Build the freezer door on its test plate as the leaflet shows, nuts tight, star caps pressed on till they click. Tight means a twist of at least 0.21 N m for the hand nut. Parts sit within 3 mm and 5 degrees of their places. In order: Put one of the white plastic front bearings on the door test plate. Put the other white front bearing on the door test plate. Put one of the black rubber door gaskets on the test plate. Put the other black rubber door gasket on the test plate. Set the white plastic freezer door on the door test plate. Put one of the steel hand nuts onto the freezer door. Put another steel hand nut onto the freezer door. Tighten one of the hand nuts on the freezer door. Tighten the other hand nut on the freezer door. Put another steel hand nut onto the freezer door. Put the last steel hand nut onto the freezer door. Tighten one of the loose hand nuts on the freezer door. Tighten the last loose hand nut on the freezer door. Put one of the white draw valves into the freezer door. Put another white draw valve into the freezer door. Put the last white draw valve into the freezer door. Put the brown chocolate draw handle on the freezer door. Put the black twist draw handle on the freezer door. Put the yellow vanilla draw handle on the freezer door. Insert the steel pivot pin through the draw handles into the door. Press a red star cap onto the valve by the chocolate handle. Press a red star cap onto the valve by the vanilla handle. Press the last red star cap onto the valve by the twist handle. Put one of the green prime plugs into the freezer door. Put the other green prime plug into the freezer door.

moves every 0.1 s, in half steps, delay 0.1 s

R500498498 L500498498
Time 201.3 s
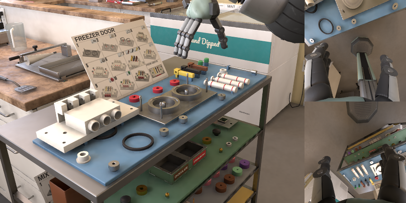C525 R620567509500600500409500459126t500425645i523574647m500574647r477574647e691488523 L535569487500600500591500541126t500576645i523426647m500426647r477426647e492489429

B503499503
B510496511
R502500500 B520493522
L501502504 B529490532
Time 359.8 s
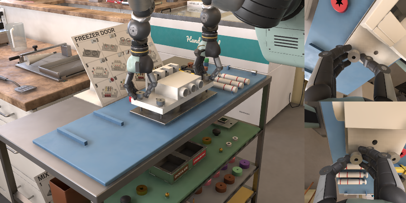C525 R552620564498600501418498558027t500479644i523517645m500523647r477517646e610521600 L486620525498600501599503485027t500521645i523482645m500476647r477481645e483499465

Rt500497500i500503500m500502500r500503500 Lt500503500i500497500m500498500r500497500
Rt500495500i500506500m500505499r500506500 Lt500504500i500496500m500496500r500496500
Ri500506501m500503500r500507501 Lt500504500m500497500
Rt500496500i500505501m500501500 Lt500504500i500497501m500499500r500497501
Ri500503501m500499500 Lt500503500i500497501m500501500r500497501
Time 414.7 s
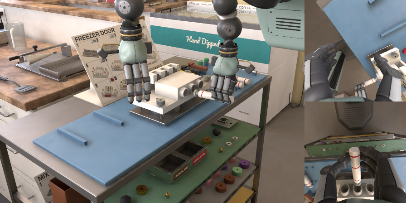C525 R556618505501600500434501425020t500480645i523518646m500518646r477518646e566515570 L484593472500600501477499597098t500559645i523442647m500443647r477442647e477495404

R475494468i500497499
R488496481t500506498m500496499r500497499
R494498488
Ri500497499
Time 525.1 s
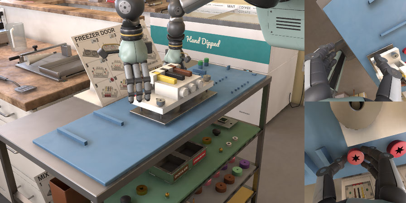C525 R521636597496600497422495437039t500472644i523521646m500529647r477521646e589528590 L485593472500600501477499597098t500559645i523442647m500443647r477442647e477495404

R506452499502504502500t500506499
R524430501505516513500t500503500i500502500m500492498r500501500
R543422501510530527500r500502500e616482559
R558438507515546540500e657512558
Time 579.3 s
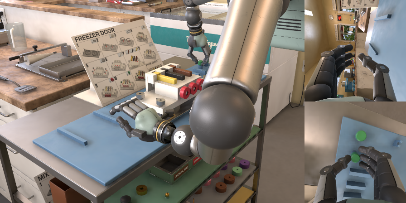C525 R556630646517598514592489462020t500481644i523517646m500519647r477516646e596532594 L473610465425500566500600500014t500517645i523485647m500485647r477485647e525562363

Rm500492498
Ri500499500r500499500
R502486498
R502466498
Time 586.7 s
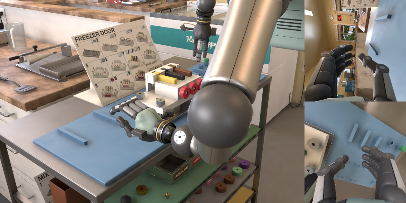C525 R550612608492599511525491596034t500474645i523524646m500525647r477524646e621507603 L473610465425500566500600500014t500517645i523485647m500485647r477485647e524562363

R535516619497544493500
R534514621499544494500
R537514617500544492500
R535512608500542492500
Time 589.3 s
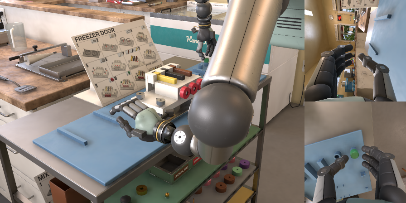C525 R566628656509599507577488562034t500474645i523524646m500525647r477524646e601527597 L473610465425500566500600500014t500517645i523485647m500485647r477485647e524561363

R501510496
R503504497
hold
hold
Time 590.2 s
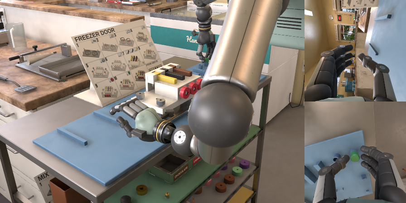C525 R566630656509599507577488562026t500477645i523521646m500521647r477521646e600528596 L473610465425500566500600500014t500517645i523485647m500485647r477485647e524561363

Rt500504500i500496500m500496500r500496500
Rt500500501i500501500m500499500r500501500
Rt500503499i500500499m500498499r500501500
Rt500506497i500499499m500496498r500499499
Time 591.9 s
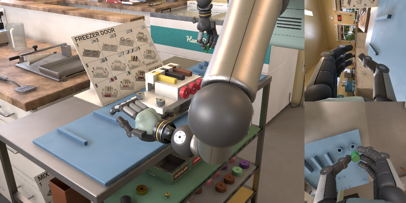C525 R566608656509599507577488562019t500482644i523514645m500519647r477514646e608512600 L473610465425500566500600500014t500517645i523485647m500485647r477485647e524561363

R483402455501538504500
R472430432501560504500e517452498
R461466417501576506500
R457488410503582507500
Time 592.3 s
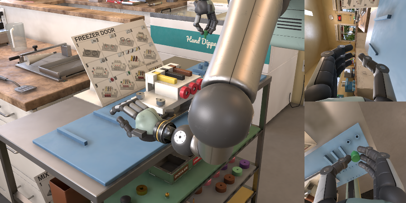C525 R559592643507600505596492525019t500482644i523514645m500519647r477514646e614502601 L473610465425500566500600500014t500517645i523485647m500485647r477485647e524562363

R457496408503584507500e496496499
R457498408500584508500e493480494
R456498406502586509500e483480492
R456498404502588509500e483492494
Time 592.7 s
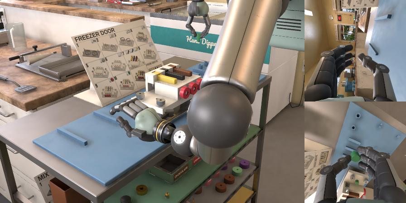C525 R550592626505600504595496470019t500482644i523514645m500519647r477514646e614500600 L473610465425500566500600500014t500517645i523485647m500485647r477485647e524562363

R456498404502586509500e481498494
R458498404502586509500e472486488
R459498402500588508500e463480483
R458498404500588508500e459486482
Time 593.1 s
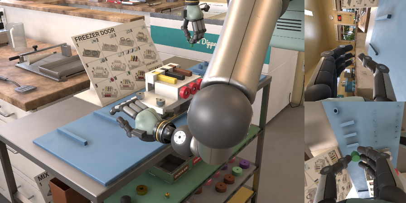C525 R539592602501600504550503414019t500482644i523514645m500519647r477514646e608496598 L473610465425500566500600500014t500517645i523485647m500485647r477485647e524562363

R456498404498590508500e453492479
R458498406498590508500e450496476
R458498406496588507500e448496474
R460502407494588507500e447504474
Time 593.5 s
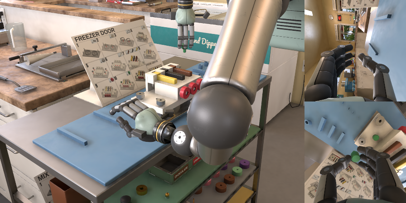C525 R530592584499600504494504400019t500482644i523514645m500519647r477514646e600495594 L473611465425500566500600500014t500517645i523485647m500485647r477485647e524562363

R458502406494590507500e445502469
R456500406494590507500t500505499m500491497r500499500e444506467
R456498406494588507500e443506462
R454498405494588507500e444504459
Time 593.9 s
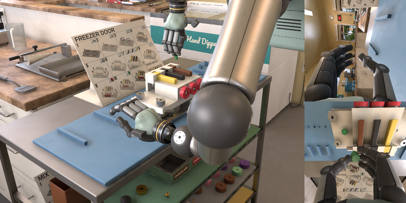C525 R518592560496600502427498432019t500482644i523514645m500519647r477514646e585495585 L473610465425500566500600500014t500517645i523485647m500485647r477485647e524561363

R455498402494588509500e441506452
R456498396494588509500e439502443
R461498401494588507500e441508442
R461506409494586507500e445524444
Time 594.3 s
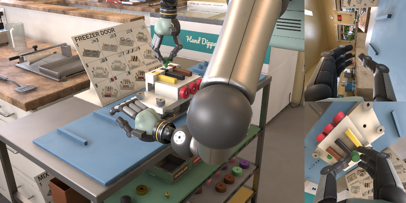C525 R507592538492600503401492493019t500482644i523514645m500519647r477514645e572496573 L473611465425500566500600500014t500517645i523485647m500485647r477485647e524562363

R466530423494574507500e450542450
R477552439497556505500e457552455
R490568465497532503500e472550471
R497568485e485548486
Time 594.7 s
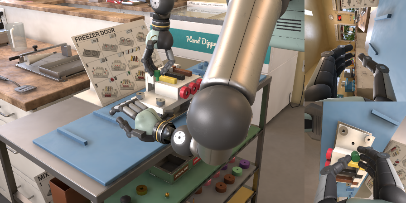C525 R501603524490599504407489535019t500482644i523514645m500519647r477514645e563506564 L473611465425500566500600500014t500517645i523485647m500485647r477485647e524562363

R502552498500502502500
R506534501
R506522501e500526502
R504512501e500516502
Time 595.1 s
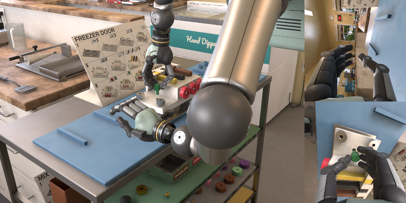C525 R501612524490599504407489536019t500482644i523514645m500519647r477514645e562512564 L473611465425500566500600500014t500517645i523485647m500485647r477485647e524562363

Re500508500
hold
hold
hold
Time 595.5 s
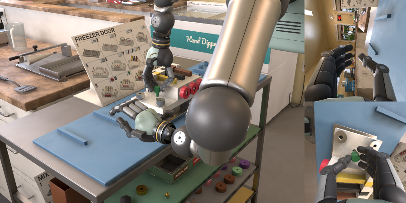C525 R501613524489599504407489536019t500482644i523514645m500519647r477514645e562514564 L473610465425500566500600500014t500517645i523485647m500485647r477485647e523562363

hold
hold
R504500501
R503500503
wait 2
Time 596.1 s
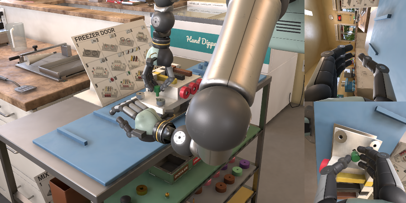C525 R501613524490599504407489536019t500482644i523514645m500519647r477514645e562514564 L473611465425500566500600500014t500517645i523485647m500485647r477485647e523562363

R504510501500502502500
R506520501501502504500
R506520501
R504514501
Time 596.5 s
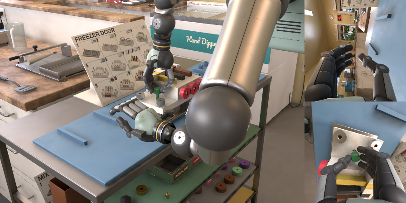C525 R502616525488599504408487536018t500482644i523514645m500518647r477514645e562516565 L473611465425500566500600500014t500517645i523485647m500485647r477485647e523562363

R502506500t500506499i500499500m500492498r500499500
Rt500506498
hold
Ri500499500m500490497
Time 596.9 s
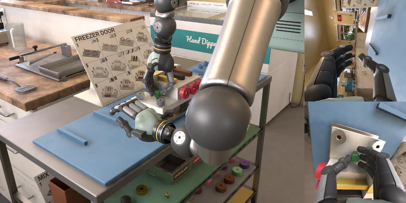C525 R502617525488599504408487536019t500482645i523513645m500518647r477513645e562517565 L473611465425500566500600500014t500517645i523485647m500485647r477485647e523562363

hold
R502504498502500498500
R500510498503500495500t500506498m500490497
R500510498503500495500t500505499
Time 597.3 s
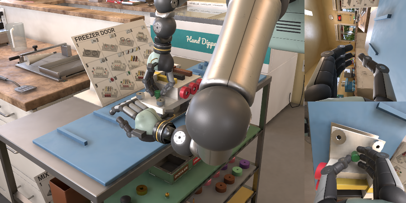C525 R502618525489599505408488536016t500483644i523512645m500517647r477513645e561518563 L473610465425500566500600500014t500517645i523485647m500485647r477485647e523562363

R500504498503500497500t500504499m500493498
R502502500
Ri500501500r500501500
hold
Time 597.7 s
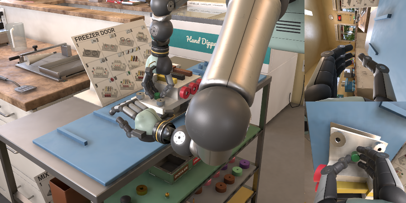C525 R501620524492599507407490536019t500482645i523512645m500518647r477513645e560518561 L473611465425500566500600500014t500517645i523485647m500485647r477485647e523562363

Rt500504499
Rt500503499m500494498
Rt500501499m500498499
Rt500500499m500501500
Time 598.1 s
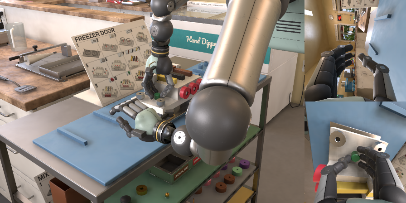C525 R501620524492599507407490536020t500481645i523513645m500518647r477514645e560518561 L473611465425500566500600500014t500517645i523485647m500485647r477485647e523562363

Rt500499500
Ri500501500m500501500r500501500
Rt500499500i500502500m500501500r500502500
Rt500497500i500504500m500503500r500504500
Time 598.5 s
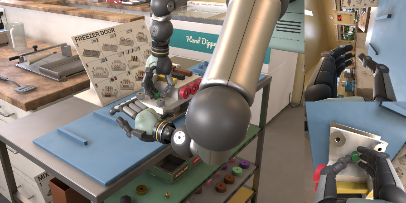C525 R501620524492599507407490536022t500480645i523513645m500520648r477514645e560518561 L473611465425500566500600500014t500517645i523485647m500485647r477485647e523562363

Rt500495500i500507501m500504500r500507501
Rt500496500i500507501m500503499r500507501
Rm500501499
hold
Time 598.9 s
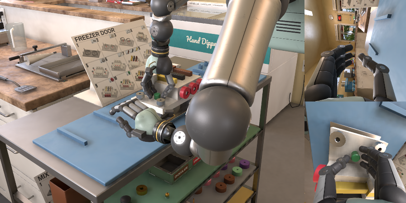C525 R501620524492599507407490536030t500476645i523520646m500523647r477521646e560518561 L473611465425500566500600500014t500517645i523485647m500485647r477485647e523562363

Ri500502500r500502500
R504494499
R504474499
R504450499
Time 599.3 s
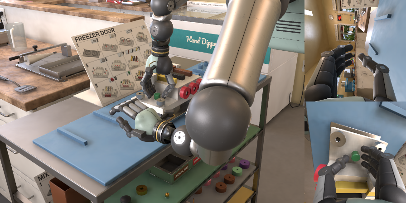C525 R501617524492599507407490536030t500475645i523523646m500523647r477523646e560517561 L473611465425500566500600500014t500517645i523485647m500485647r477485647e523562363

R502434498
R505424503500496500500t500498500i500502500m500502500r500502500e505448503
R522426532500474498500t500495500i500506500m500505500r500505500e524420522
R539432564501448494500t500491500i500509500m500508500r500508500e545416545
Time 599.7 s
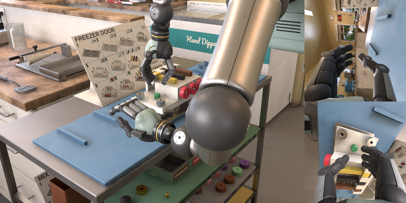C525 R502604525491599507406489532032t500475645i523524646m500524647r477524646e561510563 L473611465425500566500600500014t500517645i523485647m500485647r477485647e523562363

R552438586500430492500t500489500i500511500m500510500r500511500e562432561
R558442595498420491500t500488500i500511500m500511500r500512500e570442563
R559446600498418491500t500488500i500511500m500512500r500512500e574446556
R554450594500420492500t500490500i500509500m500509500r500509500e568450542
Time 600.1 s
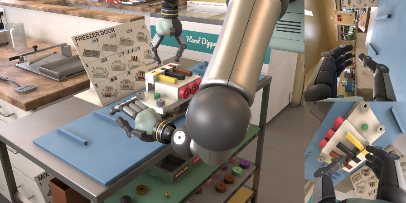C525 R514590547494600502404495472058t500462645i523538646m500537647r477538647e579490578 L473610465425500566500600500014t500517645i523485647m500485647r477485647e523562363

R548454585500428492500t500494500e559456530
R539460570500440492500
R530472550501456494500
R521482533501472496500
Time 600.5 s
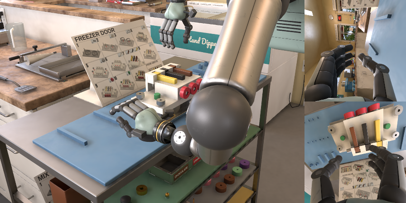C525 R523581562499600500427499432069t500456645i523543646m500542647r477543646e590482583 L473610465425500566500600500014t500517645i523485647m500485647r477485647e523562363

R514490522500482498500
R509494514500490500500
R506496508500496500500
hold
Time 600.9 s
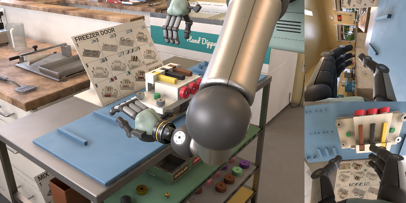C525 R525580566499600500433500426069t500456645i523543646m500542647r477543646e592481584 L473611465425500566500600500014t500517645i523485647m500485647r477485647e523562363

hold
hold
R499514485t500503500i500496500m500497500r500496500
R497532469498498502500t500507500i500493500m500493500r500493500
R496556446495496503500t500510500i500490500m500490500r500490500
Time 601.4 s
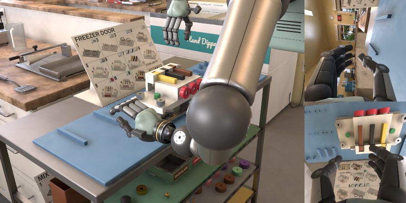C525 R524583562499600500434499425064t500458645i523540646m500540647r477540647e591483584 L473610465425500566500600500014t500517645i523485647m500485647r477485647e523562363

R493572431495498505500t500512500i500489500m500489500r500489500e464542494
R495570433495498505500t500512500i500488500m500488500r500488500
R497556442497498505500t500512500i500488500m500488500r500488500
R497538460497498503500t500503499i500499500m500498500r500499500
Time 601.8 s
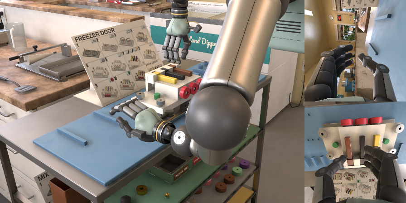C525 R522598548496600496435495424038t500471645i523526646m500526647r477526647e583492582 L473611465425500566500600500014t500517645i523485647m500485647r477485647e523562363

R498524475497498503500t500506498i500498499m500497499r500497499
R500514484t500503500i500498500m500497500r500498500
R503508488t500504500i500496500m500496500r500495500
R501504494
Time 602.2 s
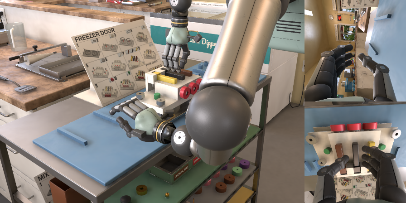C525 R521602544495600495436493424029t500476645i523524646m500523647r477523646e581495582 L473611465425500566500600500014t500517645i523485647m500485647r477485647e523562363

R502500498i500500501r500499500
Rt500505499i500498500m500497499r500498499
Rt500501500i500498500m500499500r500499500
R504500501t500502500m500498500r500499500
R502508498498502500500t500499500m500501500
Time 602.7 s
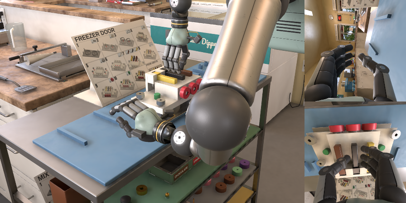C525 R521602544495600495436493424024t500479644i523522646m500520646r477521646e581496582 L473611465425500566500600500014t500517645i523485647m500485647r477485647e523562363

R502518498
R502520498m500501500
R502518500
R502514500
